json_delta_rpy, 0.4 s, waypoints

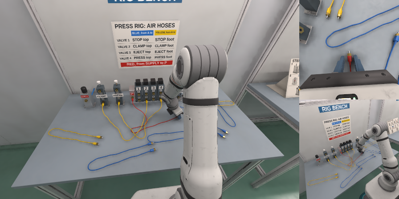R 552 -105 816, 14 -40 -91, -94 -33 0, 29. Base. Head -6 40. Camera 9 141 1431, 76 -8 -64, -10 -99 0

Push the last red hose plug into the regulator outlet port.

{"arm": {"position": {"x": -0.8, "y": 0.5, "z": -0.4}, "grip": 0.00}, "base": {"forward": 0.2, "left": 0.0, "turn_left": 0.0}, "head": {"pan": 0.1, "tilt": 0.0}}
